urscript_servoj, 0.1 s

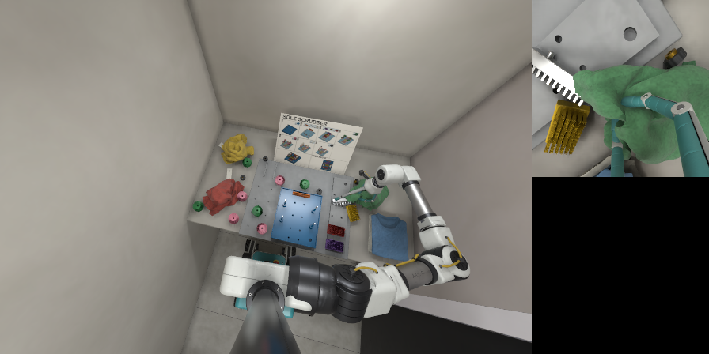R joints 41 67 -52 85 -105 80 -96, 483 -432 829, -1 3 -100, 32 -95 -3, 91, tips 0 -134 180, 11 1 199, -11 1 198. Torso joints 417. Base. Camera 43 -2 1919, 40 7 -92, 16 -99 -1
servoj([0.7216, 1.1777, -0.9004, 1.4871, -1.8312, 1.4007, -1.6719])
rq_move(122)
set_thumb([0.000, -0.134, 0.180])
set_index([0.011, 0.001, 0.199])
set_middle([-0.011, 0.001, 0.198])
set_torso([0.417])
set_base([0.000, 0.000, 0.0000])

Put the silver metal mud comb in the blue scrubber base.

servoj([0.7372, 1.1821, -0.9020, 1.5080, -1.8474, 1.4223, -1.6692])
rq_move(143)
set_index([-0.002, -0.001, 0.194])
set_middle([0.002, -0.001, 0.194])
